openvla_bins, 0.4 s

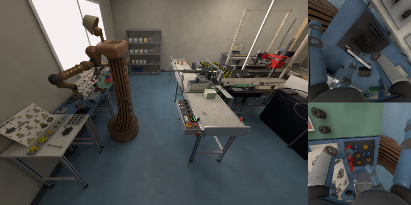R -1045 -434 2170, 0 82 57, 67 43 -61, 60, tips 0 -40 178, 146 0 157, 0 40 179, -146 0 157. L -1069 28 1676, 0 84 55, 0 55 -84, 2, tips 0 11 179, 133 0 167, 0 -11 178, -129 0 171. Base. Camera 1101, 0 -82 -58

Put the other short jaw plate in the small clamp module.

128 128 128 128 128 128 79 128 128 128 128 128 128 128 128 128 128 128 128 130 109 119 128 128 128 0 128 128 128 120 128 133 128 128 128 129 128 129 128 128 128
